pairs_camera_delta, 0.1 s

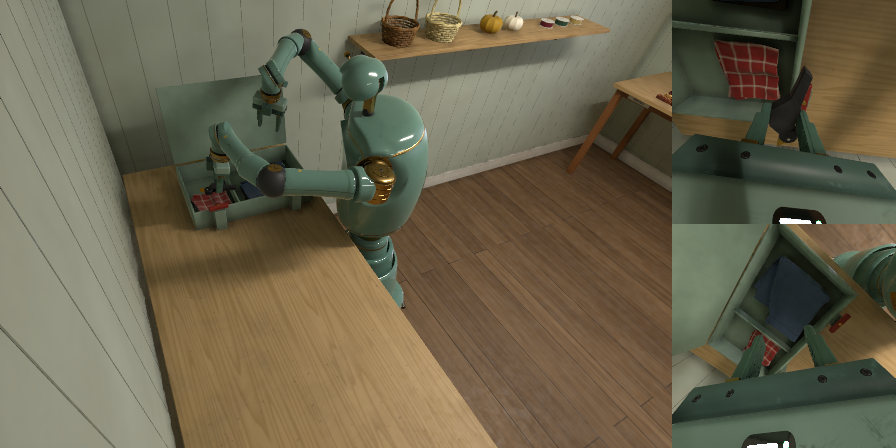R -244 -360 1447, -18 58 79, 96 28 0, 55. L -416 -137 1404, -26 70 66, 33 71 -62, 35. Base. Camera 1103, 10 -71 -70

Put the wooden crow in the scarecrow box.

R: position x=+0 y=+0 z=+0 rotation rx=-0.1 ry=+0.0 rz=+0.0 | L: position x=-34 y=-27 z=+31 rotation rx=+1.0 ry=-3.7 rz=-2.6 grip=-15 | base forward=+0 left=+0 turn_left=+0.0
